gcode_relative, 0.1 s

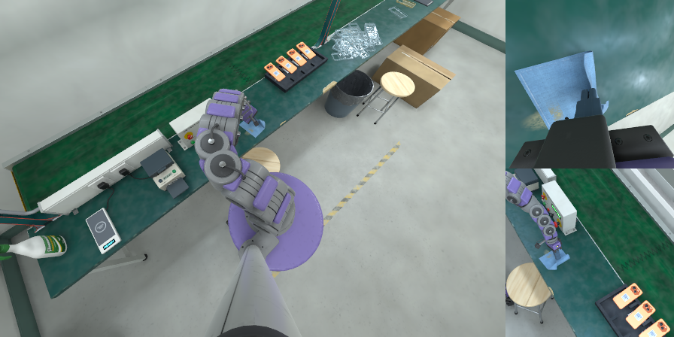R 518 -384 792, 3 -46 -89, 5 -89 46, 0. Camera 15 100 1697, 27 -25 -93, -68 -73 0

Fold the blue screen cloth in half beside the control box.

G91 G1 X-0.9 Y13.1 Z-2.7 A0.9 B0.2 C0.3 S0.0
